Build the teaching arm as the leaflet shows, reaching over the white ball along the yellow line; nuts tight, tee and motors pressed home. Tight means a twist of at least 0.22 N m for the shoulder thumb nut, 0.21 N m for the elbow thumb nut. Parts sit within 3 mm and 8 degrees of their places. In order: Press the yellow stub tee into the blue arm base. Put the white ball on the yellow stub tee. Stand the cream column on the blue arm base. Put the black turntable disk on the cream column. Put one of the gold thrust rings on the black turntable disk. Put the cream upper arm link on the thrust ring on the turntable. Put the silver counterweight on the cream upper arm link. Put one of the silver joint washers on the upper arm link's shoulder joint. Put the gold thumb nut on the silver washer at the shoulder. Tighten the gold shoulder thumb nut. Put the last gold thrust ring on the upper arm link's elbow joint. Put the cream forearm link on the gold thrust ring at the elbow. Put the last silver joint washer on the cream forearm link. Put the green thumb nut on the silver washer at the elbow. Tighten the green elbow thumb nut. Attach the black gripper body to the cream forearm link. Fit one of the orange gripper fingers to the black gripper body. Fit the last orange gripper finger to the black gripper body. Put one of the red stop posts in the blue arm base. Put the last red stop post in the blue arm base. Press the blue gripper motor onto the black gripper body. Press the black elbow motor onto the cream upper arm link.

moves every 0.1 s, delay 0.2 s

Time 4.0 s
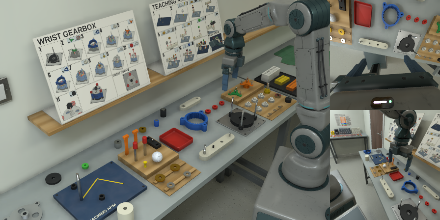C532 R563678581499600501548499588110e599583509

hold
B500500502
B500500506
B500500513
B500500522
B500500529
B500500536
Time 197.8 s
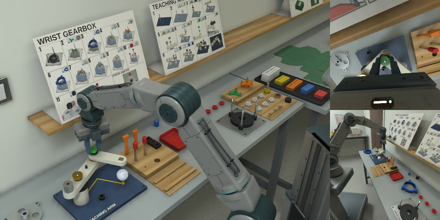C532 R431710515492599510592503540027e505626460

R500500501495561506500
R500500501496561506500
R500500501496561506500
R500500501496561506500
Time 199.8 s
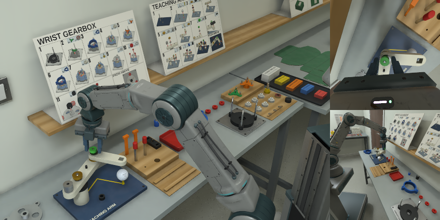C532 R431710515492599510600507506037e503626458

R500500500505439495500
R500500500506439495500
R500501499506440495500
R501500499505440495500
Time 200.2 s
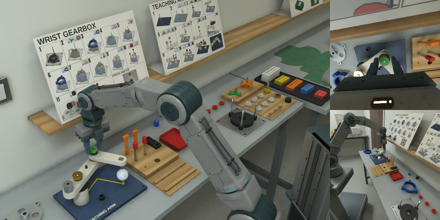C532 R432710515491599510561498579037e506626462

R500500500505440494500
R499500501505439494500e508503515
R500500500505439495500
R500500501505439495500
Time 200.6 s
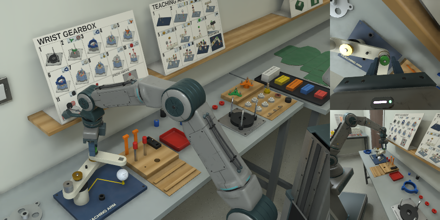C532 R432710515490599509491490599037e508626465

R500500500506440495500
R500500499506440495500
R500499500505439495500
R500499500505443495500
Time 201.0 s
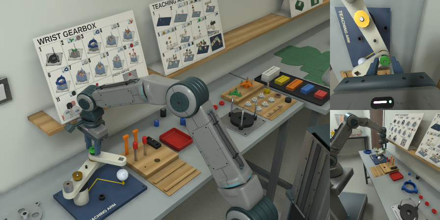C532 R432710516490599508414487549037e512627472

R500500500503463497500
R500500499501485499500
R500500500
hold
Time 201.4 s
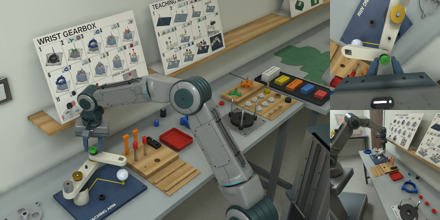C532 R432710516491599507400491497037e514628475

hold
R501500500498524502486
R500501500496547504500
R500501499495560505500
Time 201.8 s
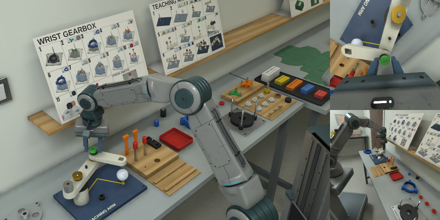C532 R432710516490599507401490507027e514628474

R500501500495560505500
R500501500495561505493
R500501500495561506504
R500500500495561506500
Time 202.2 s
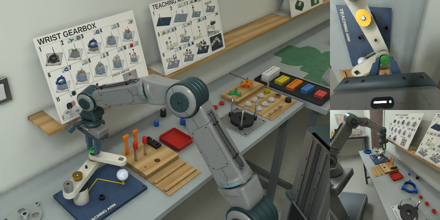C532 R432710516490599508431487572027e511627470

R499500501495561506500
R499500501495561505500e495500492
R499500501495560505500
R499500501495560506500
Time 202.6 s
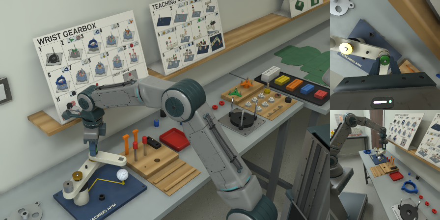C532 R432710515490599509510492599027e508626465

R500500501495561506500
R500499501495561506500
R500499501495561506500
R500500501495561506500
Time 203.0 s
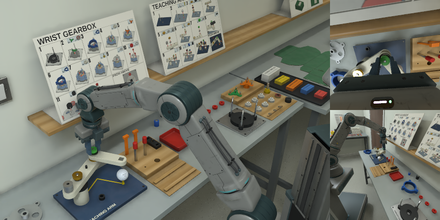C532 R432710514492599511581501558027e506626462

R500500501495561506500
R500500502495561507500
R500500502495561507500
R500500502495561507500
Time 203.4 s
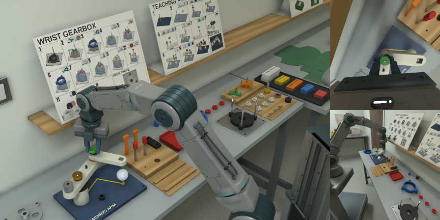C532 R431710515494599510597508477027e502627457

R501500502495561506500
R501500502496561505500
R501500501496557505500
R501500501498537503500
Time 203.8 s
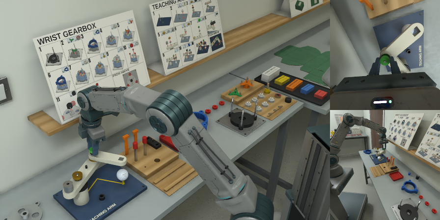C532 R431710515493599508536510407027e498628451

R501500501499515501500
hold
R501500501500500500500
hold
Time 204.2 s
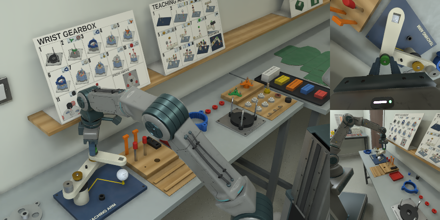C532 R431710516493599508504508400027e496629449

R501500501502487499515
R501500501504464497510
R501500500505447495500
R501500500505440495500
R500500500505439495500e511496514
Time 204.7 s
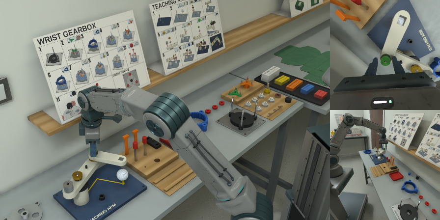C532 R431710516493599508524510403037e497628450

R500500500505439495500
R500500500506439494500
R500500499505439494500
R500500499505440495500
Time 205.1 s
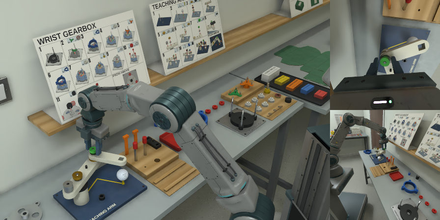C532 R431710515492599510593510465037e502627456

R500500500505440495500
R500499500505439495500
R499499500505439494500
R500499501505440495500
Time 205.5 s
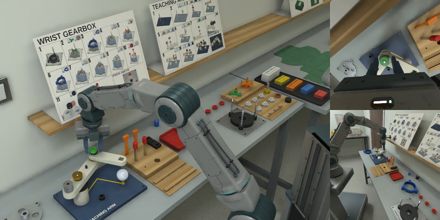C532 R432710515491599511588503547037e505626461

R500500500505440495500
R501500500505439495500
R500500500506439494500
R500500500506439495500e509501514
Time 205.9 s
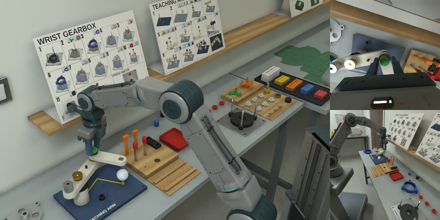C532 R432710515490599510533494594037e507626464

R500500500505440495500
R501501501505440495500
R500501500505439494500
R499500499505439495500
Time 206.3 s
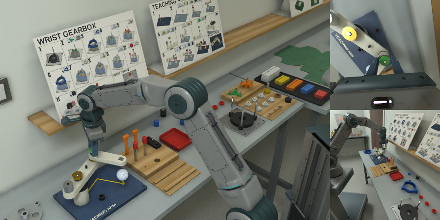C532 R432710516490599508442487581037e511627470

R500499500505439495500
R501500500505452496500
R501500500503475498500
hold
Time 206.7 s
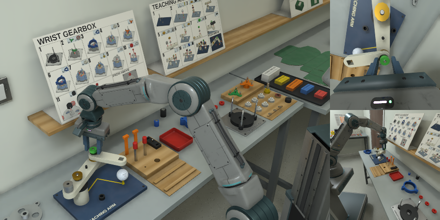C532 R432710516490599507402489519037e513628474

hold
hold
R500500500498523502486
R500500500496547504500
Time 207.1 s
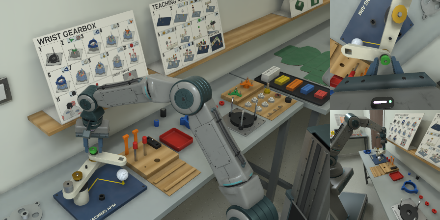C532 R432710516491599508400491497037e514628475

R500500499494560505500
R500500499494561506500
R500500500495561506500
R500500500495561505493
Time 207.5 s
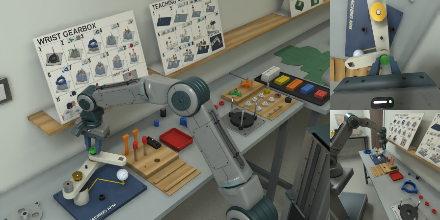C532 R432710516491599508412488546027e512627472

R499500500495561505504
R499500501495561505500e494500492
R499500501495561506500
R499500501495561506500
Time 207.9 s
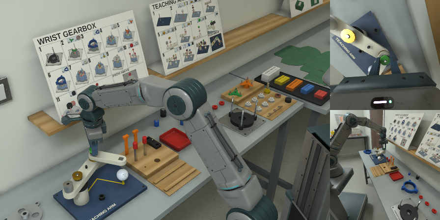C532 R433710515491599509489490599027e508626466

R499500501495561506500
R499500501495560505500
R499500501495560506500
R499500502495561506500
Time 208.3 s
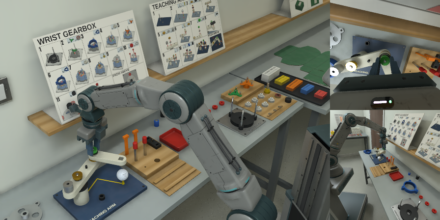C532 R432711515491599510559497581027e506626463

R500500502495561506500
R500500502495561506500
R500501502495561507500
R500500502495561507500
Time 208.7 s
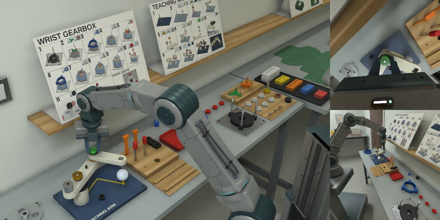C532 R431710514493599510599506509027e503627458

R500500502495561506500
R501500502496561505500
R501500502496561505500
R501500501496557505500
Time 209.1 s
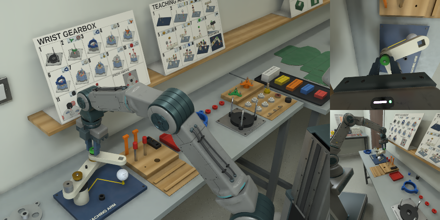C532 R431710515493599508572510431027e499628454

R501500501498537504500
R501500501499516501500
R501500501500503500500
hold
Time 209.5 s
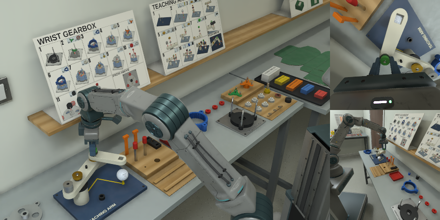C532 R431710516493599508505508400027e496629449

hold
R501500501503476498514e506497507
R501499501505453496510
R501499501506440495500
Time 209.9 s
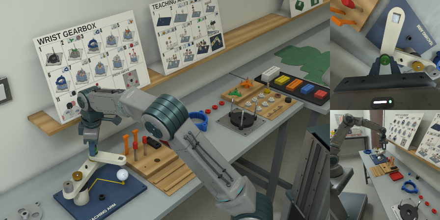C532 R431710516493599507504508400027e496629449

R500500500506439495500
R500501500505439494500
R500500501505439494500
R500500500505439495500
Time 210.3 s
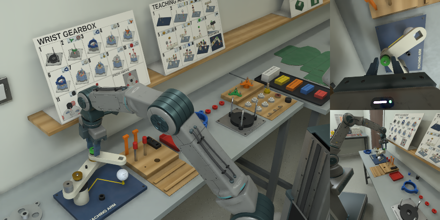C532 R431710516493599509569512429037e500627454

R500500500505439495500
R500500500505439495500
R500500500505440495500
R500500500505440495500
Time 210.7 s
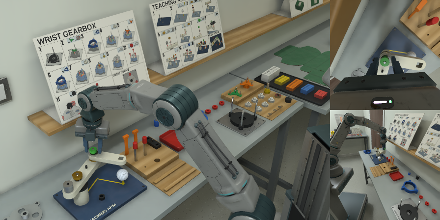C532 R431710515492599510598506517037e504627459

R500499499505440495500
R500500500506439494500
R501500500506439494500
R501500500505439495500
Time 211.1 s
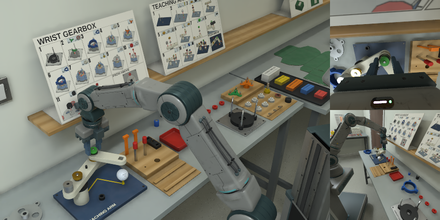C532 R432710515490599510553497585037e507626463

R500500500505440495500e509501515
R500500500505440495500
R500500500505439495500
R500500499505439494500
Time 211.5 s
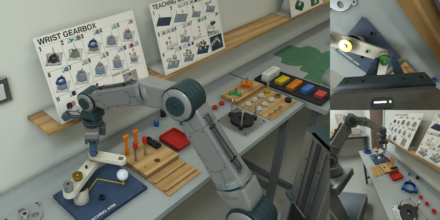C532 R432710516490599509471488595037e510627469

R500500499506439495500
R499500499505440495500
R500500500505444495500
R500500501503463497500
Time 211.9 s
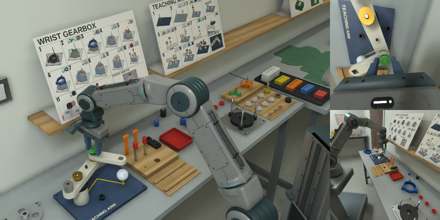C532 R432710516490599508413488549037e512627472

R500500500501484499500
hold
hold
R500500500498525502483
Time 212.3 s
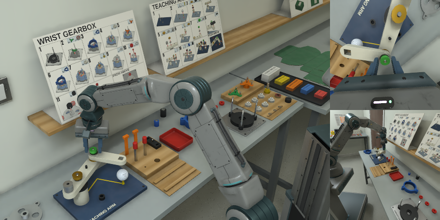C532 R432710516491599507400491496037e514628475

R500500500496549504500
R500500499495562505500
R499500499495563506500
R499500499495563506500
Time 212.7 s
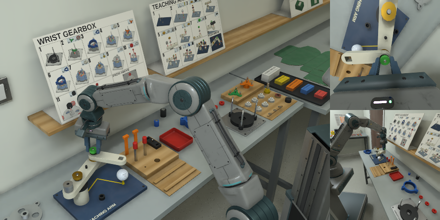C532 R432711516491599508408489538027e512628472

R499500500495562506500
R499500500495562506490
R498500500495563506500
R498500501495563506500e495499491
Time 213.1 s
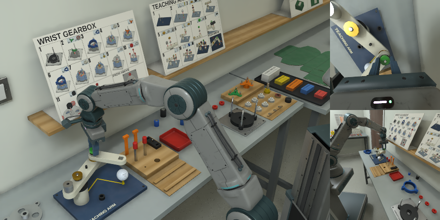C532 R433711515491599508461489591027e509627468

R498500501496561506500
R498500502496552506500
R498500502497543505500
R499500502497538504500
